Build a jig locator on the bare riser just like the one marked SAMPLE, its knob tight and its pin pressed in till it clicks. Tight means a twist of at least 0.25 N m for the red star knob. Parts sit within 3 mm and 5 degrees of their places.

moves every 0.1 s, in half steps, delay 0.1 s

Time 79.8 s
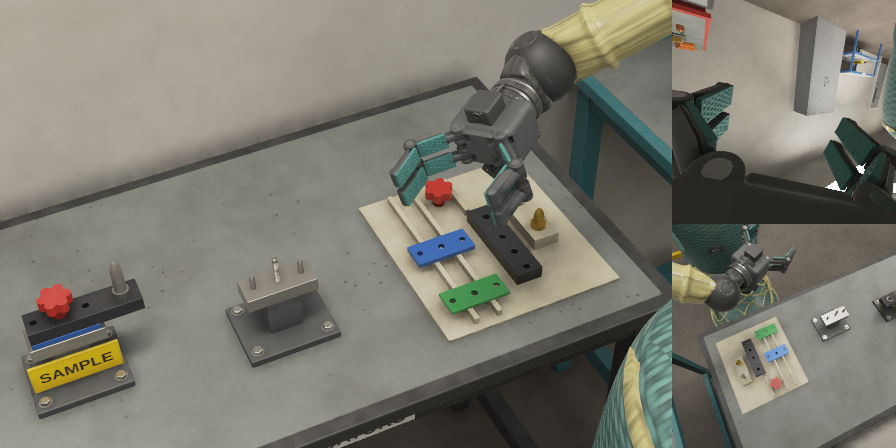C542 R519701479445516418578477442112e656633517

hold
R500506507502502499500
R502514521507504495500
R507530542512506492500
R508546562517510486500
R509556576522514483500
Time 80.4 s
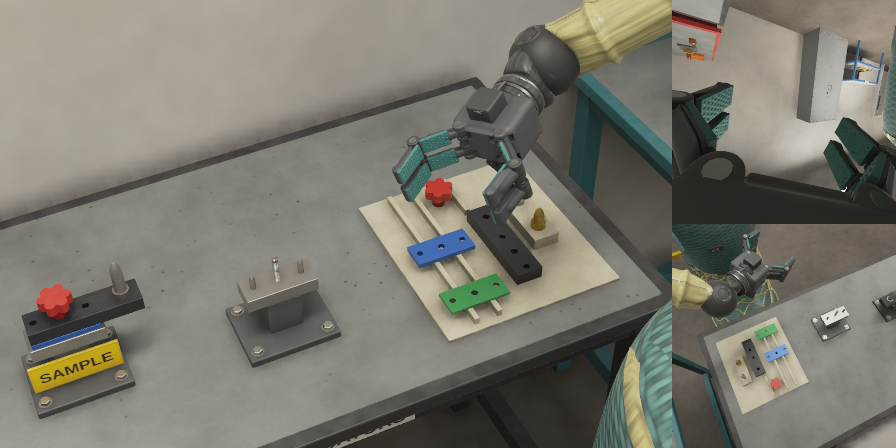C542 R520706486442524422575477438112e656632516

R509560584525514483496
R511562587526514482500
R512564589525516480495
R512564589525516480500
R510564590525516480500
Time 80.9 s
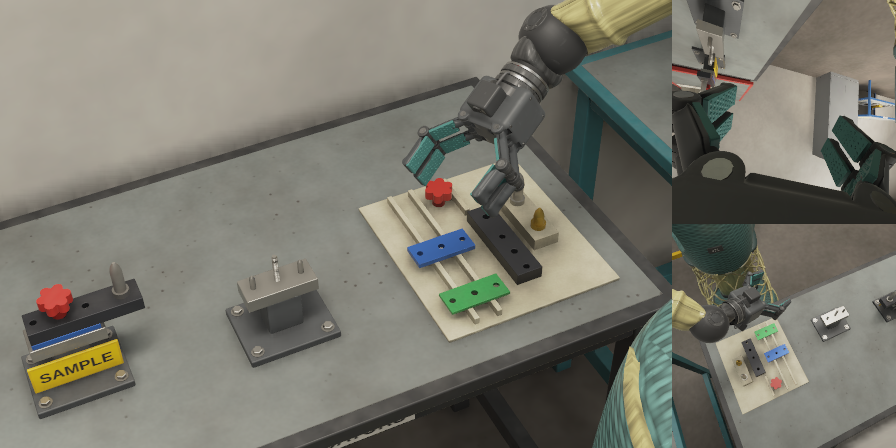C542 R523723510438549438562482424107e651626511

R509564588527516479500
R511564587528514481500
R512562586526514482497
R512560589525516480500
R511554580524514481500
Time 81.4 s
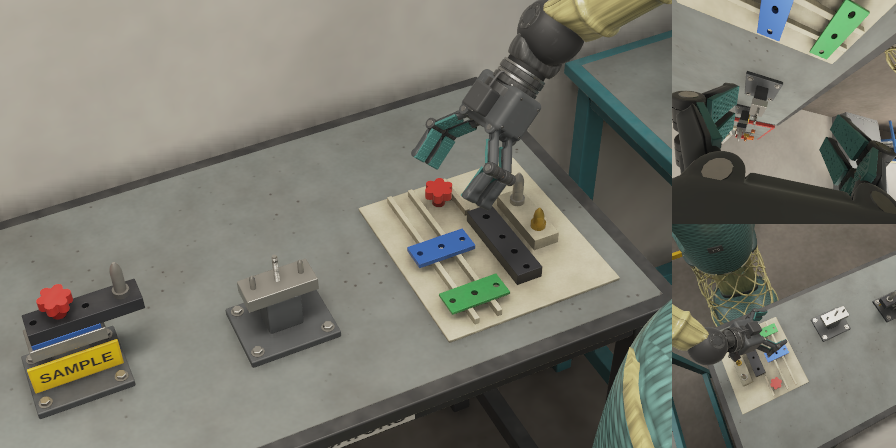C542 R525739532441569458550491414104e639623508

R507544563520512486500
R506532544515508490500
R505520528510506493500
R502510513507504495500
R499504503
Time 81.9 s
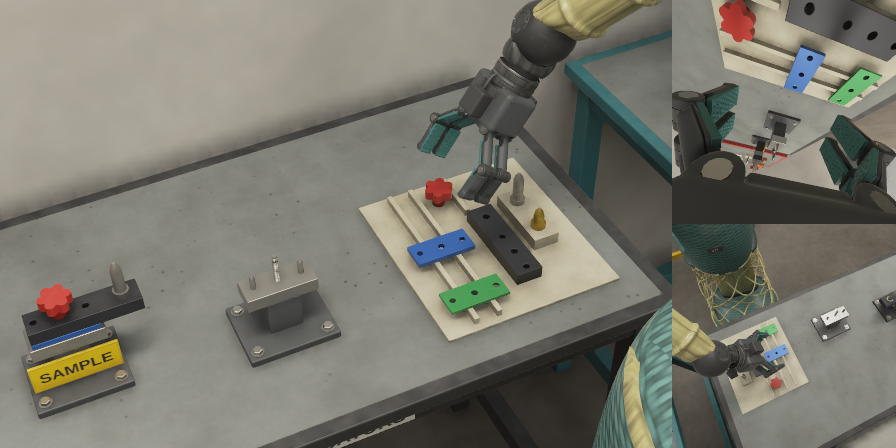C542 R527750548447581476541499409104e628623506

hold
hold
R499502498500500500487
R493516490
R488532482500502500468
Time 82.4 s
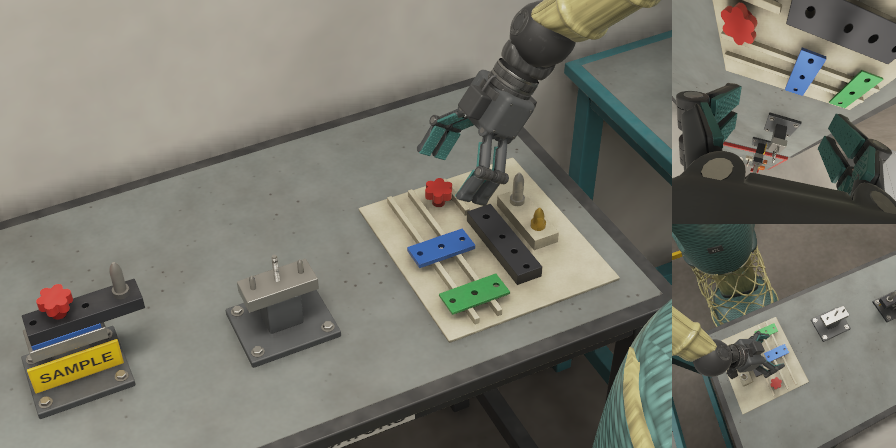C542 R527751548447582477540500409093e627622506

R480552475
R477564470498502501475
R481562472498504501500
R486556480500502500496
R492546488
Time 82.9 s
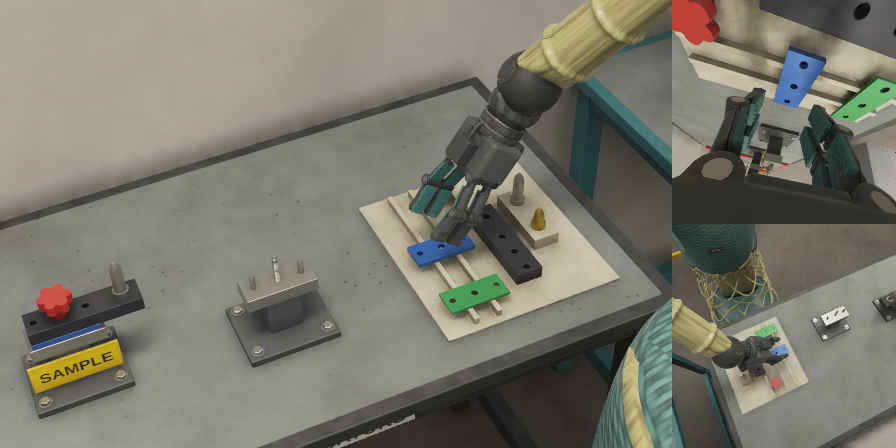C542 R522766541446581477538499408053e623629512

R497536495
R502520499
R503506501500502500500
hold
R499500498500500500460
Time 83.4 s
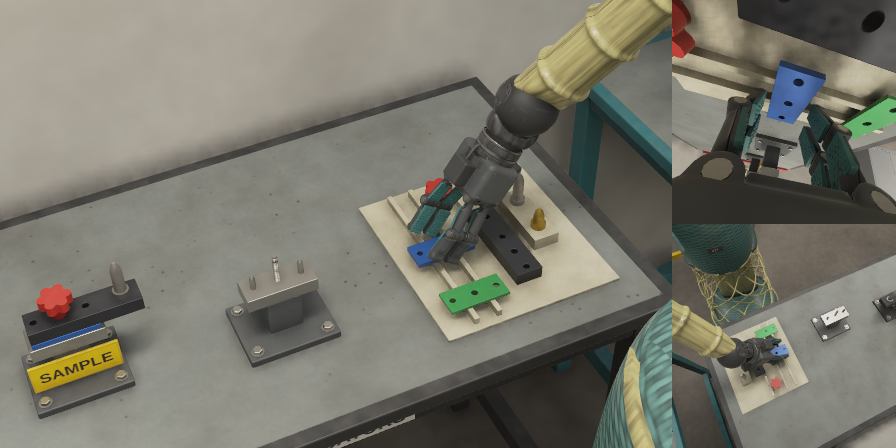C542 R522773540446581477538499408053e621634517

R497500499500500500460
R500500500500500500460
hold
hold
R500500500500500500460
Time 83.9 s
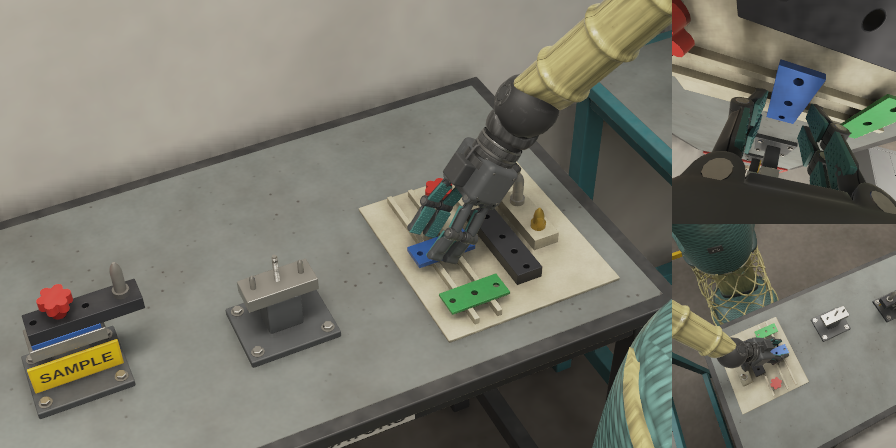C542 R522773540446581477538499407050e621634517

R499500498500500500490
R499500498500500500490
R500500500500500500490
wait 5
Re510506508
Re527514518
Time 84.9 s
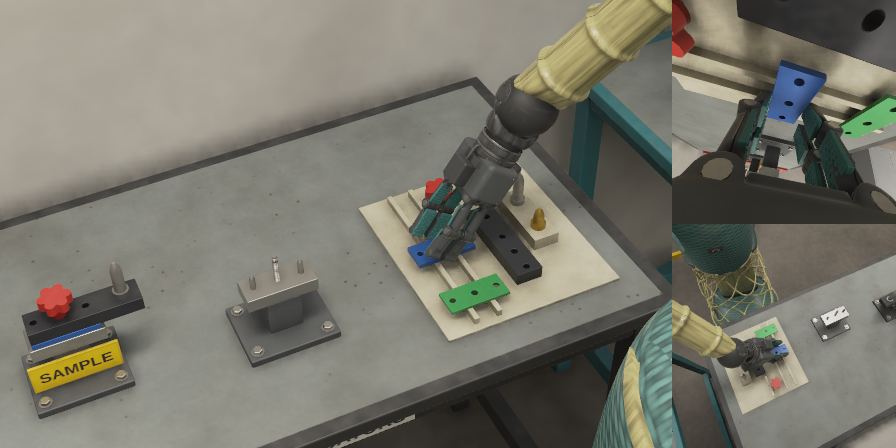C542 R522773540446581477538499407039e621634517

Re539520525
Re541524525
Re539524525
Re537526523
Re536526524
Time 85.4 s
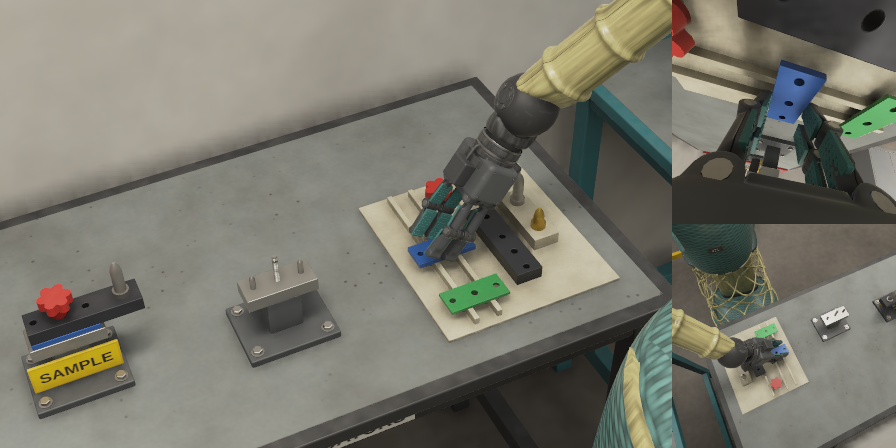C542 R522773540447581477538499407039e630639522

Re535526522
R493492497e526518514
R484468494e508492494
R467446484e487470477
R444438471
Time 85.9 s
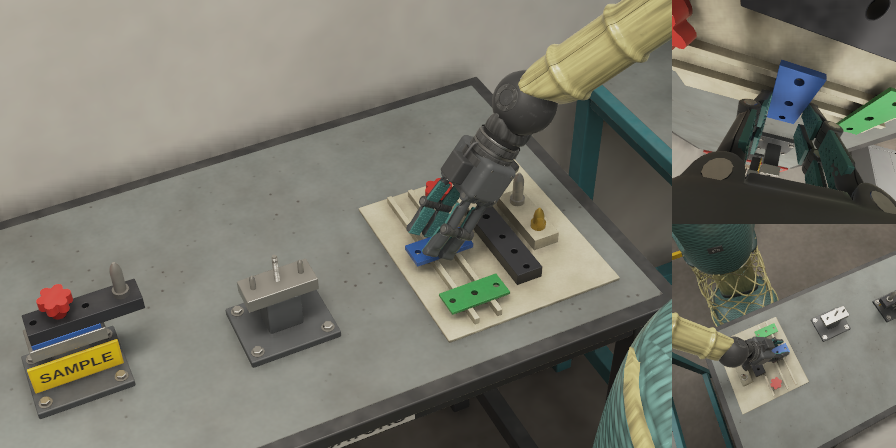C542 R521771540446581477538499408039e637643526

R424440462
R415442461
R416444458
R416444458
R414446459e443478466
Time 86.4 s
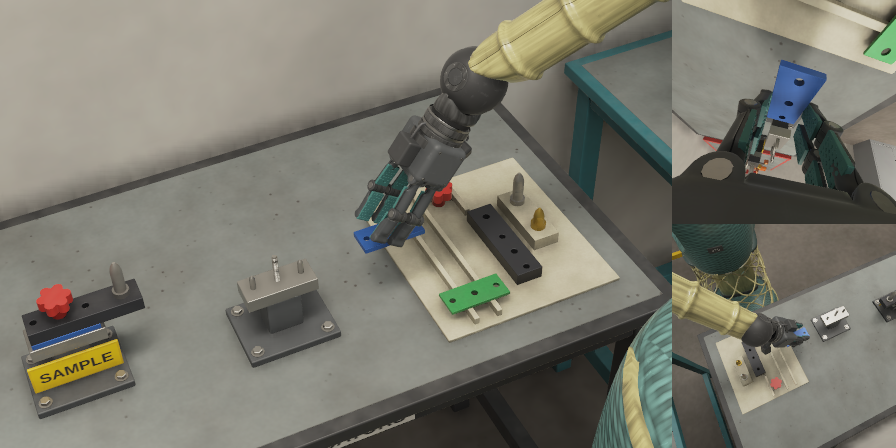C542 R503755530447582477538499408039e622632515

R414450459e445482465
R416452458e444484463
R420454460
R424464462e446494471
R426480463e449504482
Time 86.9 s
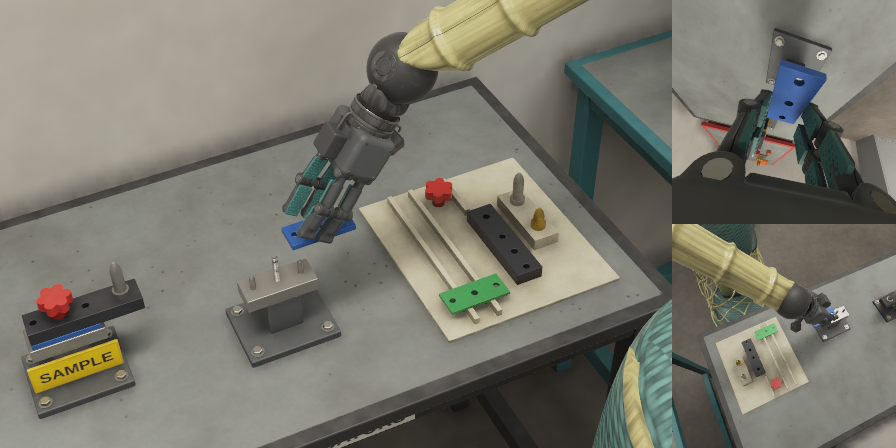C542 R478740518447582477538499408039e605627504

R439498471e454510490
R464520483e468516503
R486530493e482518510
R499520498e496512508
Re499502503
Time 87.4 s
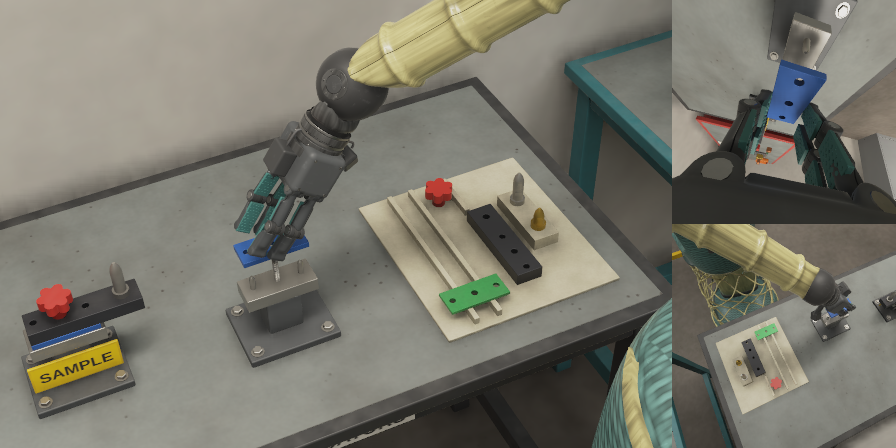C542 R465741511447582477538499408039e594630502

hold
hold
R500502500
R502504499
R503508498
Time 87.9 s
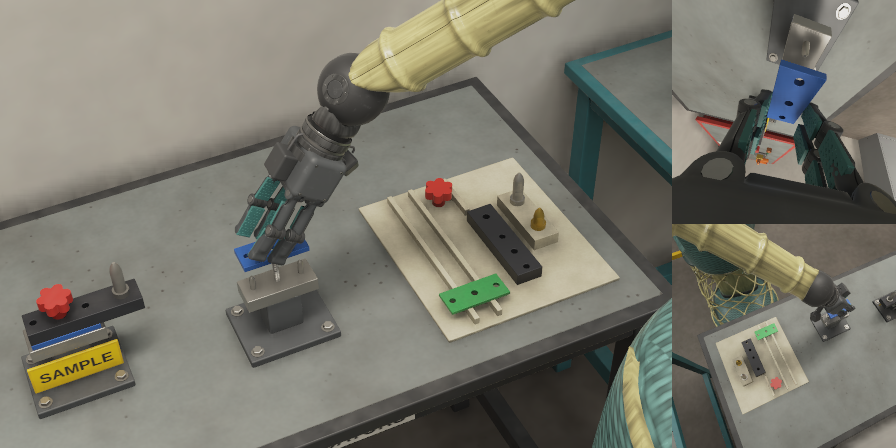C542 R465742511447581477538499408039e594630502

R503512498
R502514499
R500514500
R500510500
hold
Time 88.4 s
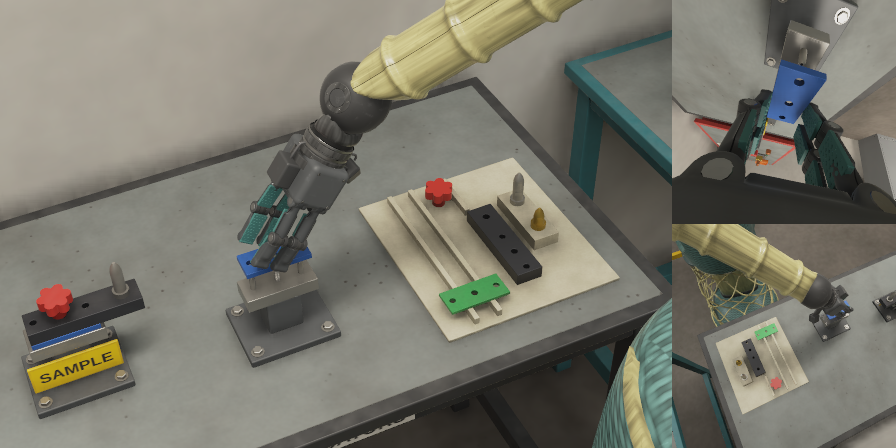C542 R465745510447581477538499408039e594631504

hold
hold
R499514498
R499528498
R500534500
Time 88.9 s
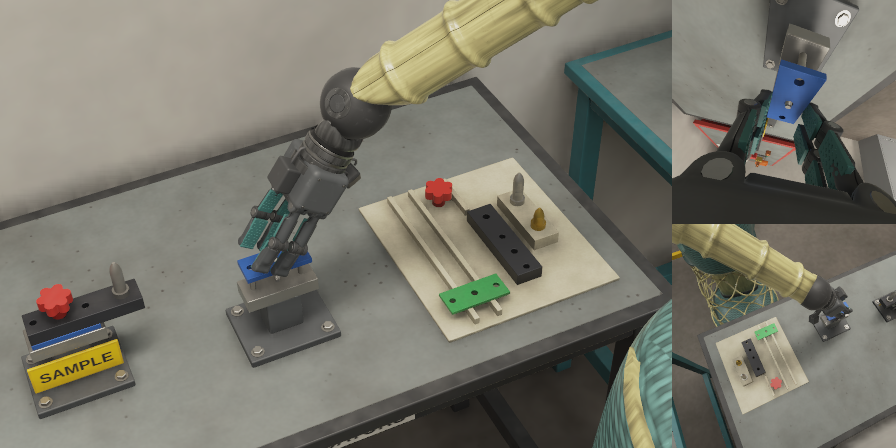C542 R465748510447581477538499408039e593632504

R502530499
R501522497
R500518500500500500515
hold
hold
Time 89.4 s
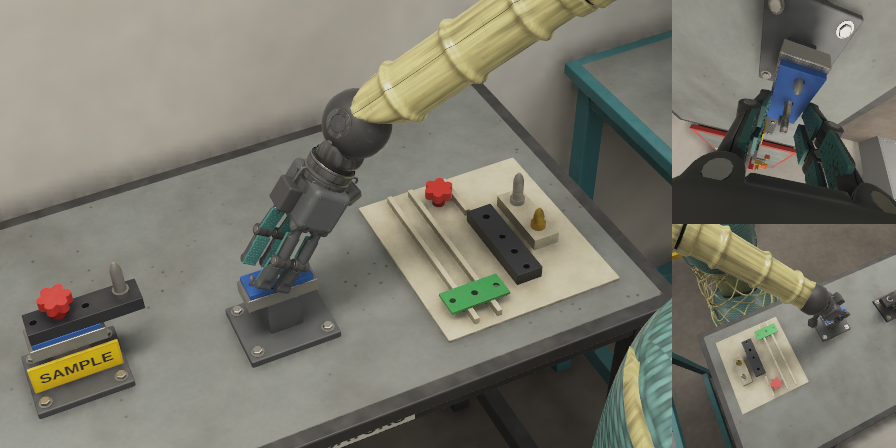C542 R465755510447581477538499408045e591636507

hold
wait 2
R503474501502498499500
R511452505504496499503e523476487
R532460512508484497500e536482500
R552484520511472495506
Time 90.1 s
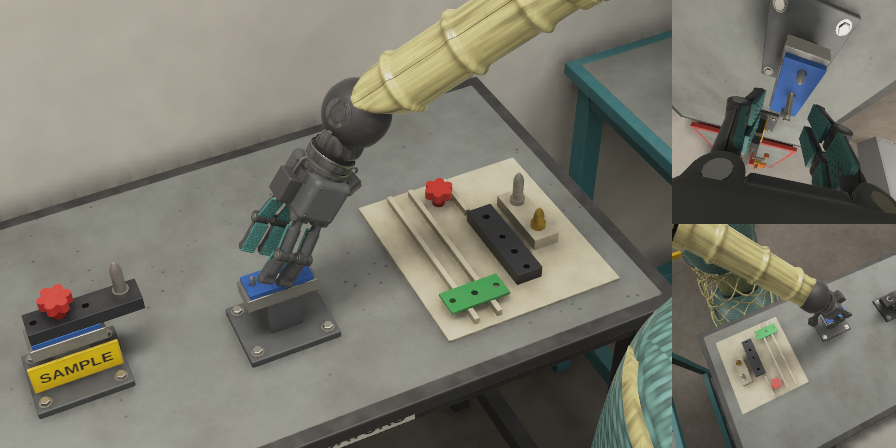C542 R466750511447582478539500408055e593633505

R560500527513468494500
R562506523513466494500
R562508523513466494500
R563512525514466493505
R561514526514466493500
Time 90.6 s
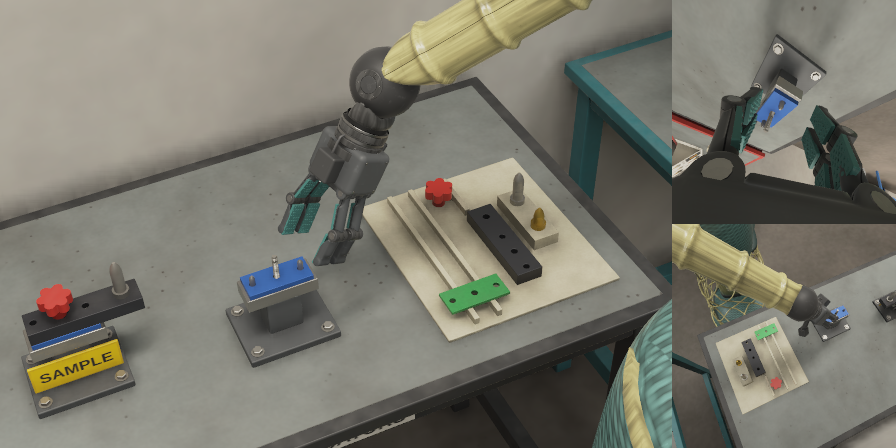C542 R480748516457586474562507422061e604632509

R560512524513466494503e530504516
R563512525514466493500e530504516
R563514525514466493503
R562514523514466493500
R560514524513466491500
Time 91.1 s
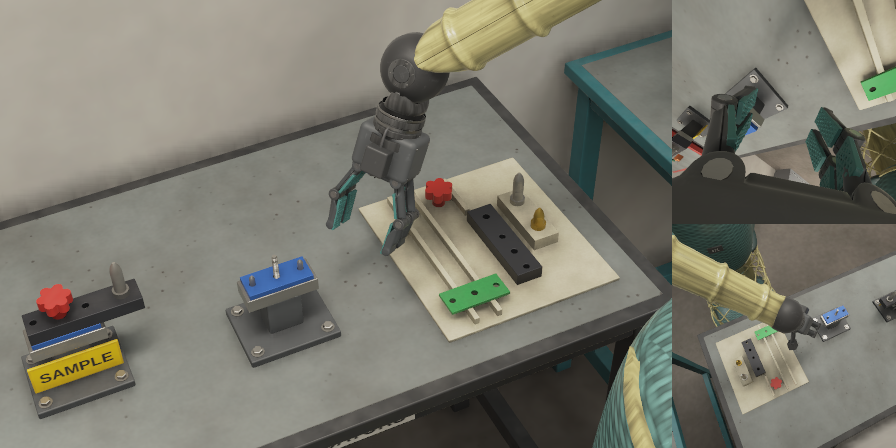C542 R498752524470592474584513447071e613632513

R561514526513466491503
R563514525514468493506
R562512523514468493500e529498504
R562512523514466493500e531500506
R561514526513466494500
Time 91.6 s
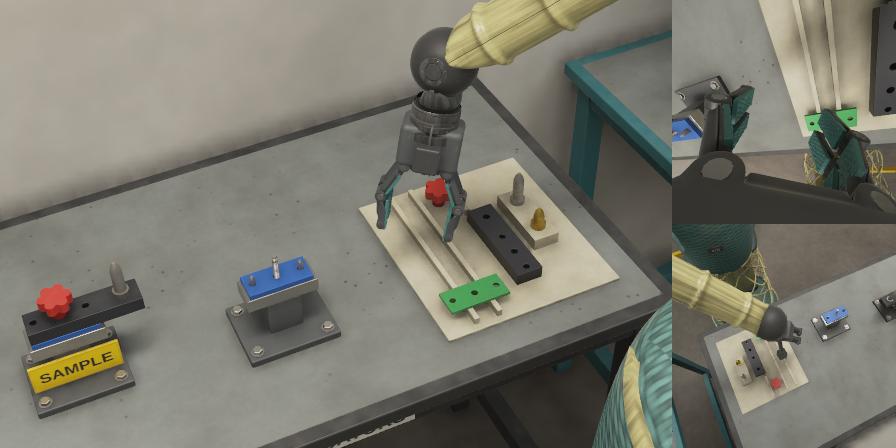C542 R516756532485597480598512482078e620632514

R560512527513468494505
R560512524514466493500
R562512523514466493503
R560512524514468493500e527492496
R557512524513470494500
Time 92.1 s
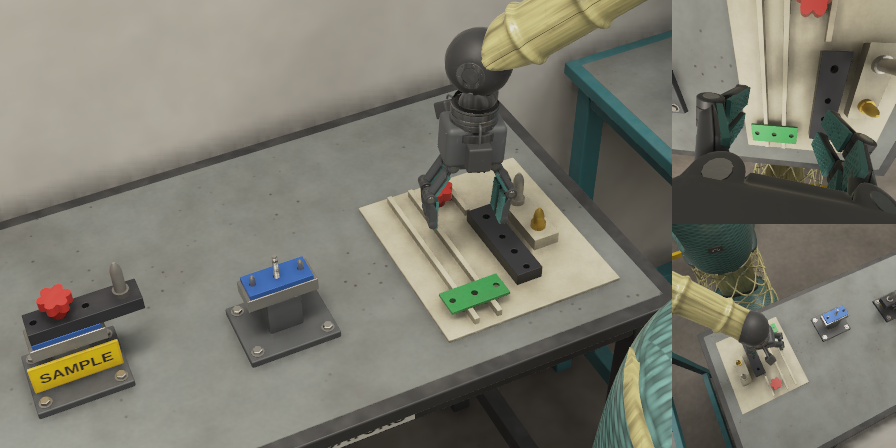C542 R533759539494599490599507515087e628630514

R545510520511476495500
R532506515509482496500
R520502508505488497500
R515502504503492498500
hold
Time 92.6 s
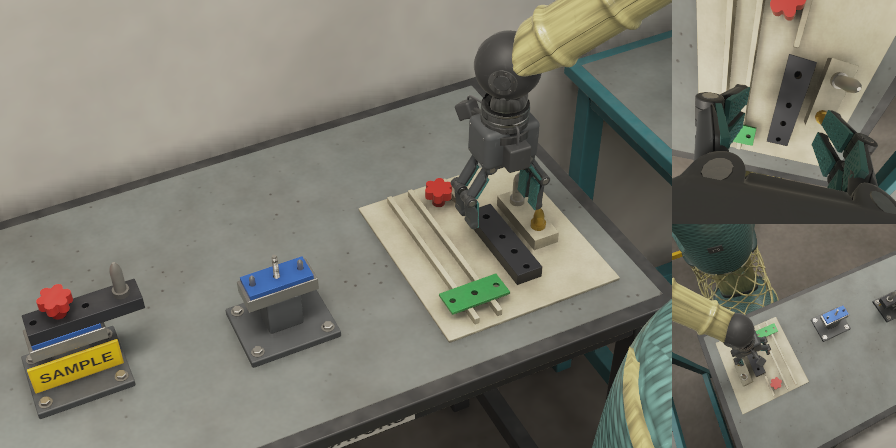C542 R544762544499600498593501536086e633629514

hold
hold
hold
R501502497500500500485
R502506492500500500466
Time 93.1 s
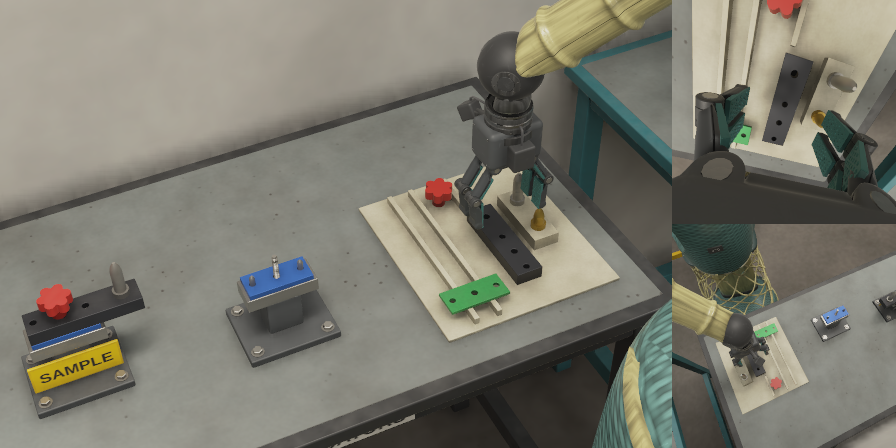C542 R545762545500600499593501538086e633628513

R500524490
R500544493500500500491e483516514
R501546494e482518517
R501534497e485512510
R501516497e492506506
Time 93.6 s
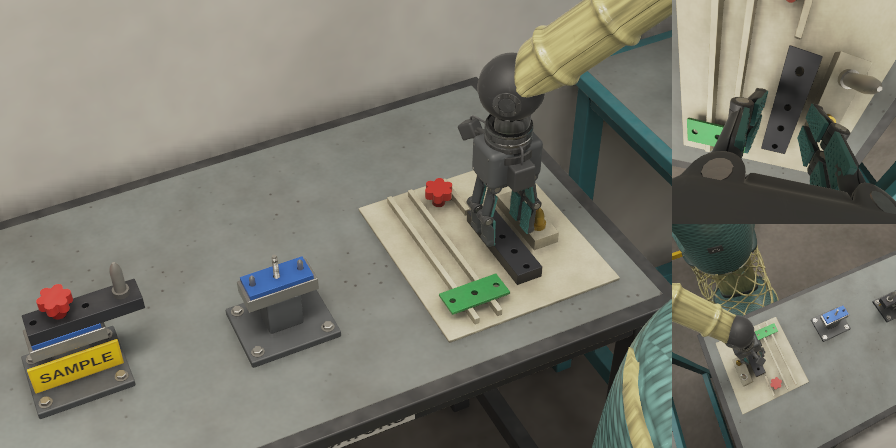C542 R546770543500600499593501538050e630631515

Re498502501
hold
hold
R500506500
R500514500
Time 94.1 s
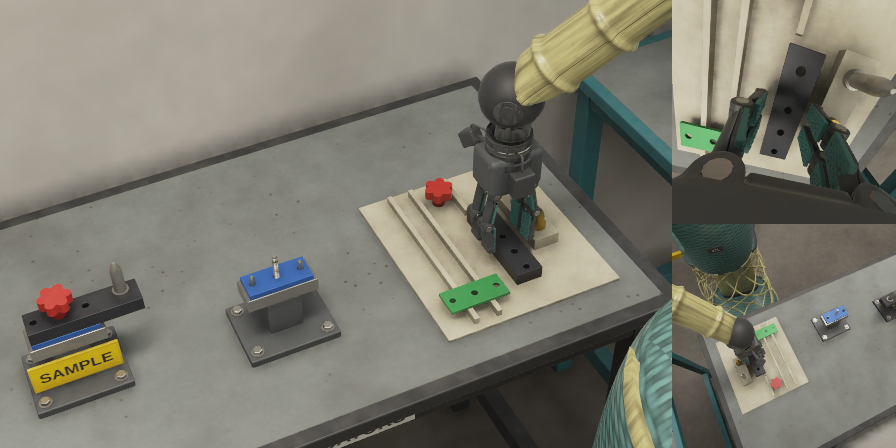C542 R546772543500600499593501538050e629632516

R500518500
R500516500
R500514500
R500514500
R500510500
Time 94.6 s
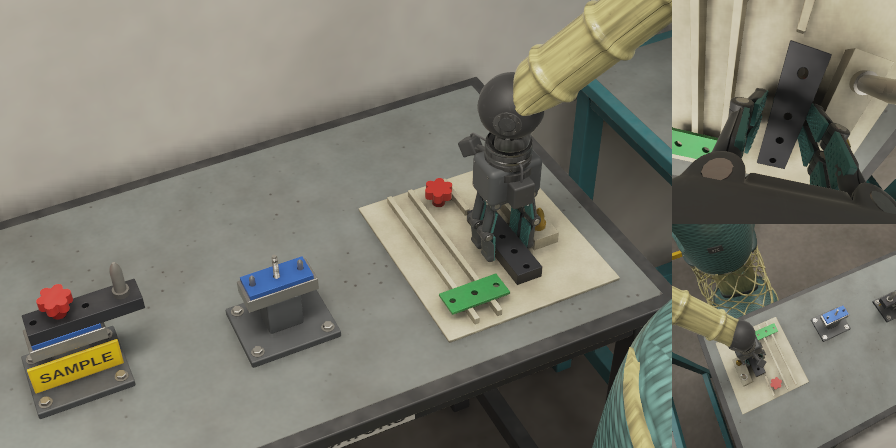C542 R546777543500600499593501538050e627633517

hold
hold
R502498499500500500460
R500500500500500500460
R500500500500500500460
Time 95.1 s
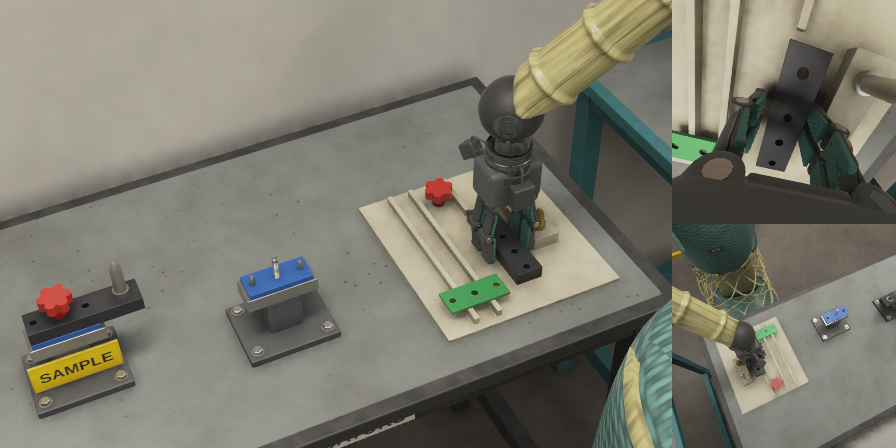C542 R546777543500600499593501538050e626634517

R499500498500500500460
hold
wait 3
Re512510511
Re531524525
Re542534534
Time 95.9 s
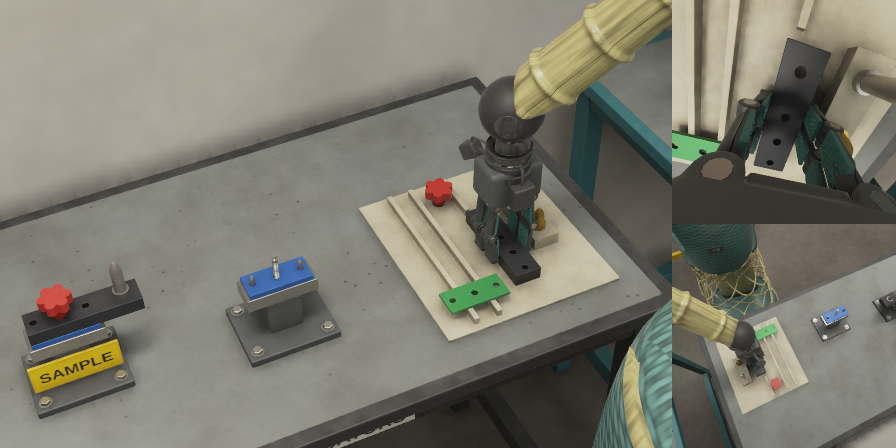C542 R546777543500600499593500538040e627634518

Re545540537
Re546544536
R497500499e548550538
Re548552538
Re544554536
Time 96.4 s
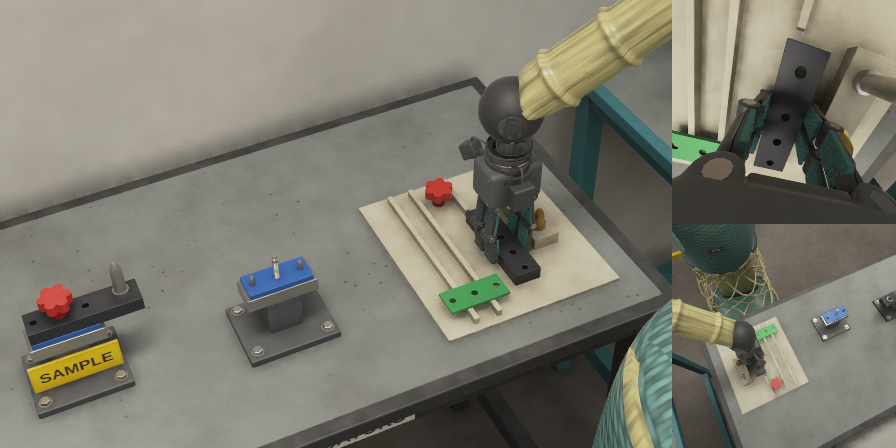C542 R546777543500600500593500538040e639645528

Re545558535
R499502498e542560534
R494492499500502500500e530544523
R487470495500508500500e511510505
R472452488500516500500e490480490
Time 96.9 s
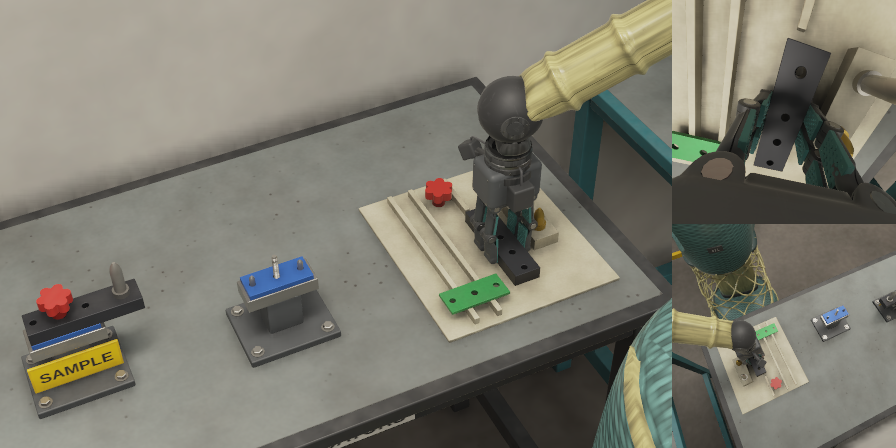C542 R546777543500600499593500537040e650659536

R456440482500526500500e466464482
R444446478500534500500e450464481
R439454478500534500500e446466481
R441462477500534500500e446470481
R444462478501536502500e447470478
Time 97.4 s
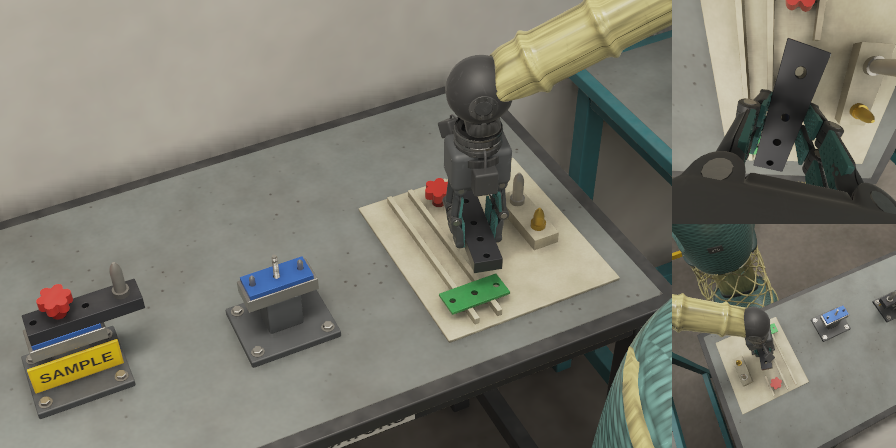C542 R535766539500600499599500515040e640652532

R444462478501536502500e447470476
R443462476501534502500e447472476
R441464477500534500500
R444464478500534500500
R444464478500534500500e448476473
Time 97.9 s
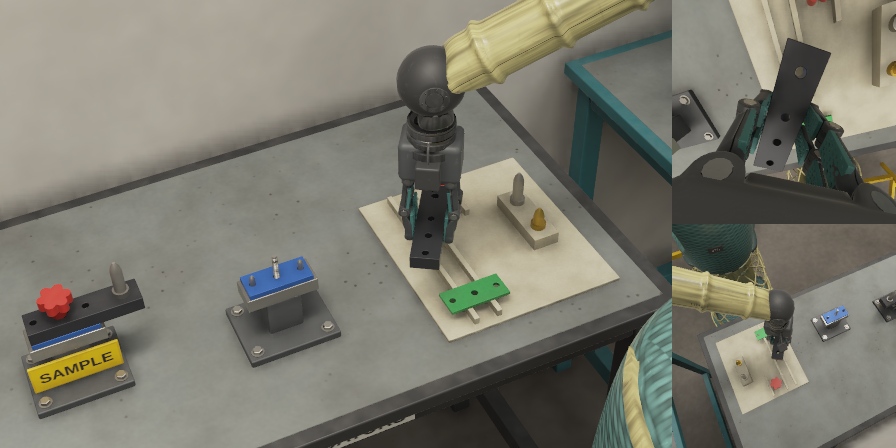C542 R518756531500600499598500478040e625644526

R444464478501534502500e449478472
R444466478501534502500e447478468
R443464476500536500500e448480466
R443462476500536500500e448480466
R444464478500534500500e448482466
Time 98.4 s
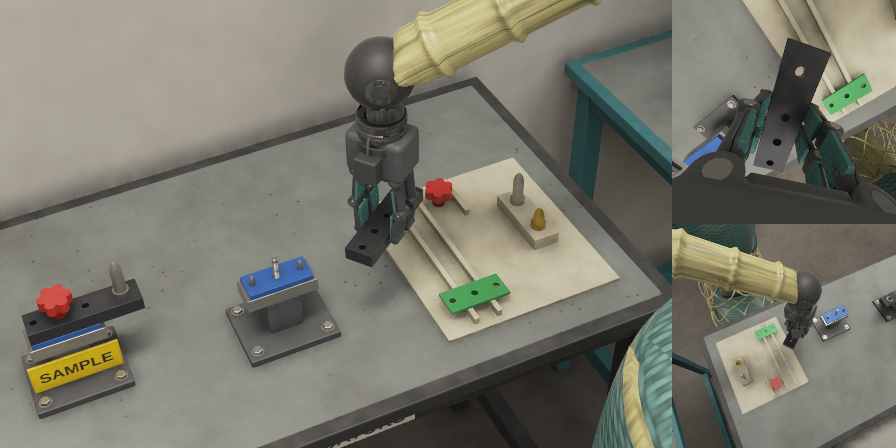C542 R502748525500600499584499446040e610638517

R444466478501534502500e449482464
R443468476501534502500e448484463
R444470478501534502500e448488463
R444472478500534500500e447490461
R447480478500534500500e446494464
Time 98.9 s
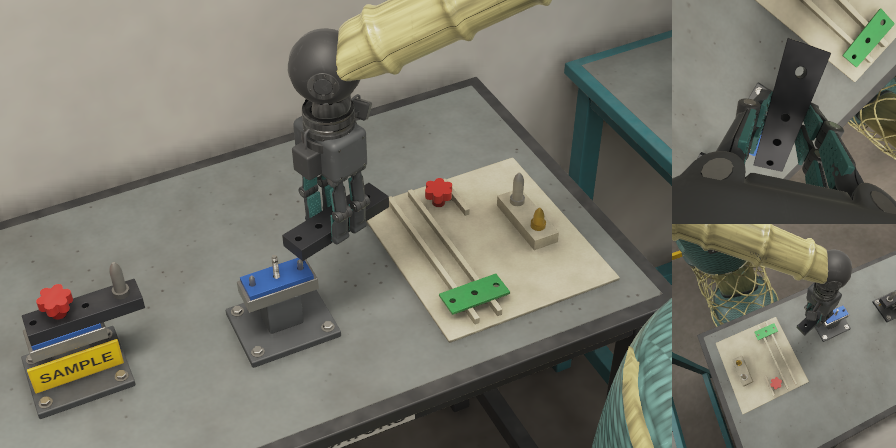C542 R488741519500600499564499423040e596634507

R447492478501532502500e447500468
R457506483501526502500
R476522490500516500500
R492524496500506500500
R500510500
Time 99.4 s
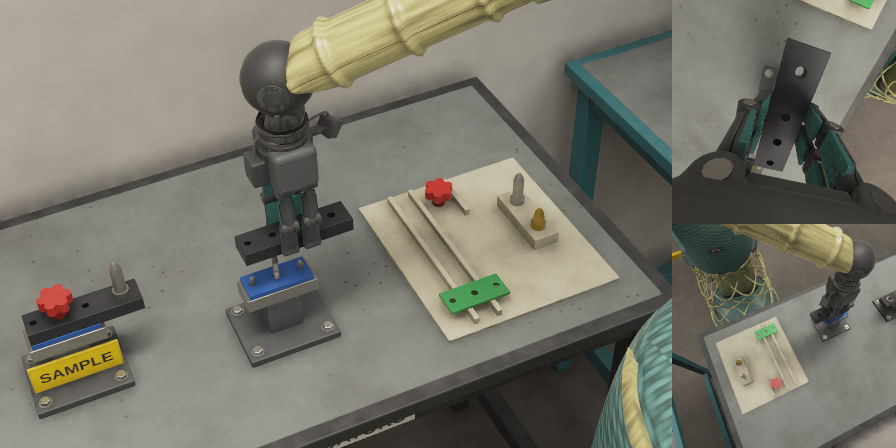C542 R474742513500600499539499408040e583635500

R502496499
hold
hold
hold
R501500502
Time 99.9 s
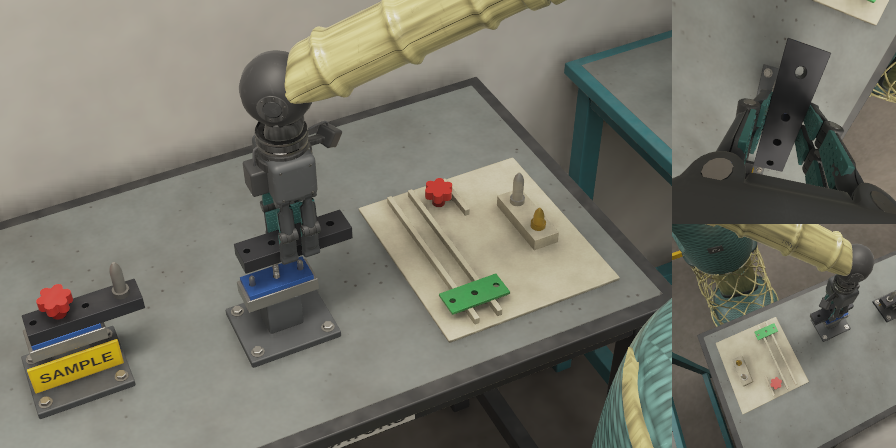C542 R473744514500600499538499408040e582635499

R503504501
R503510501
R502512499
R499506498
hold
